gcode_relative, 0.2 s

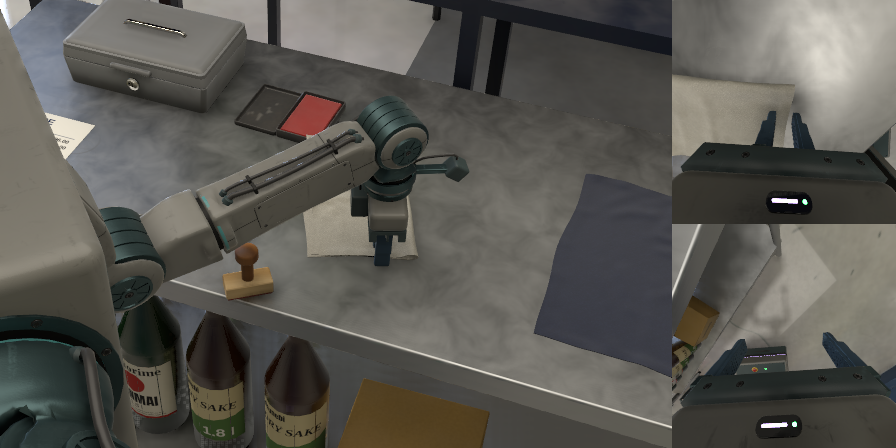R 724 -240 36, 0 0 -100, 0 -100 0, 110. L 580 335 13, 2 5 -100, -40 -91 -6, 22. Camera 86 -509 975, 33 65 -69, 90 -42 3

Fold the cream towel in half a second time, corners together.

T2 G91 G1 X0.6 Y1.2 Z0.0 A0.0 B0.0 C0.0 S15.4
